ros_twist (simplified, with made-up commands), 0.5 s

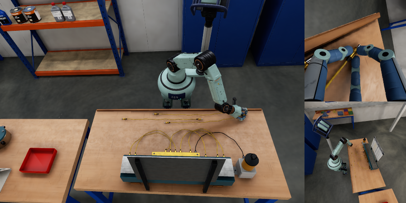R 308 487 17, -18 76 -63, 77 51 39, 11, tips 0 -14 145, 11 6 144, -12 8 145. Base. Camera 1204 -18 1310, -62 -11 -78, -6 99 -10

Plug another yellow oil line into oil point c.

twist: {linear: {x: -0.001, y: 0.001, z: 0.001}, angular: {x: 0.00, y: 0.00, z: 0.00}}
gripper: {position: 0.006}
thumb: {thumb_x: 0.000, thumb_y: 0.003, thumb_z: -0.001}
index: {index_x: -0.002, index_y: 0.000, index_z: 0.000}
middle: {middle_x: 0.003, middle_y: -0.002, middle_z: 0.000}
cmd_vel: {linear: {x: 0.000, y: 0.000}, angular: {z: 0.000}}
